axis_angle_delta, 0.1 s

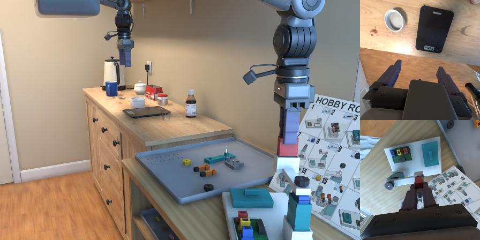R 374 -649 215, 0 -3 -100, 44 90 -2, 19. L 319 473 283, 0 0 -100, 0 -100 0, 94. Base. Camera -132 -1178 441, 40 88 -26, 91 -42 0

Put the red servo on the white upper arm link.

right position: 0.0 0.0 -0.6; rotation: -0.65 -0.70 0.30 0.1; gripper: 0.0
left position: 0.0 0.0 0.0
base: 0.0 0.0 0.0
